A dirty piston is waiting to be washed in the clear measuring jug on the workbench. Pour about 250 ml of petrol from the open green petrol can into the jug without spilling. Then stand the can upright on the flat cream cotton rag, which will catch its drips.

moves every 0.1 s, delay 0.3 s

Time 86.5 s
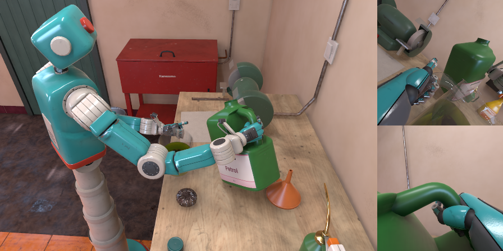C537 R548622413536521591584450478000t524543567i513523547m504522547r494519544l486519543e469638387 L490654437551490414414495450000t537434552i514475542m503474540r492474538l481470537e404650465

hold
hold
hold
hold
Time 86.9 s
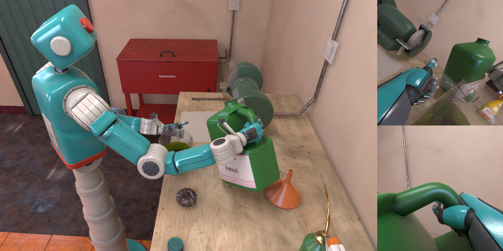C537 R548622413536521591584450478000t524543567i513523547m503522547r494519544l486519543e469638387 L490654437551490414414495450000t537434552i514475542m503474540r492474538l481470537e404650465

hold
Rm500507491
hold
Rr499509492l500509486
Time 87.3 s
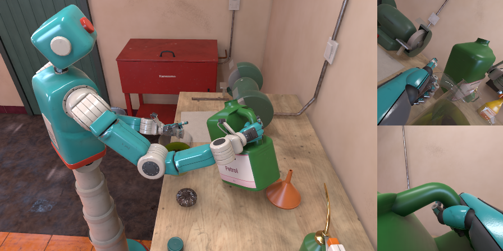C537 R548622413536521591584450478000t524543567i513523547m503522547r494519544l486519543e469638387 L490654437551490414414495450000t537434552i514475542m503474540r492474538l481470537e404650465

Rt498505497
Rm501507490
hold
hold
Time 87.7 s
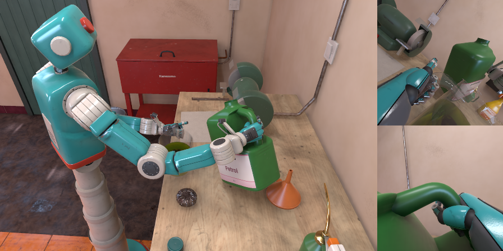C537 R548622413536521591584450478000t524543567i513523547m503522547r494520544l486519543e469638387 L490654437551490414414495450000t537434552i514475542m503474540r492474538l481470537e404650465

hold
Rr498508491
hold
Rm500507490
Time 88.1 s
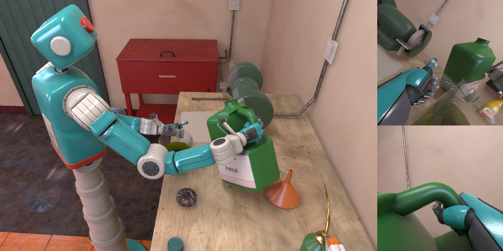C537 R548622413536521591584450478000t524543567i513523547m504522547r494520545l486519543e469638387 L490654437551490414414495450000t537434552i514475542m503474540r492474538l481470537e404650465

hold
hold
Rr500509491l499508486
hold
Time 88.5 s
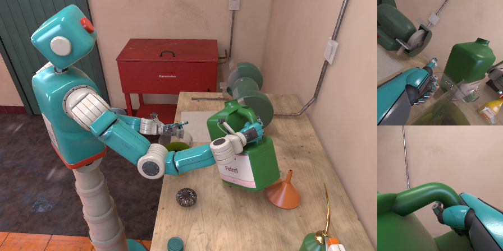C537 R548622413536521591584450478000t524543567i513523547m504522547r493519544l486519543e469638387 L490654437551490414414495450000t537434552i514475542m503474540r492474538l481470537e404650465

hold
hold
Rt499504497m499507490
hold
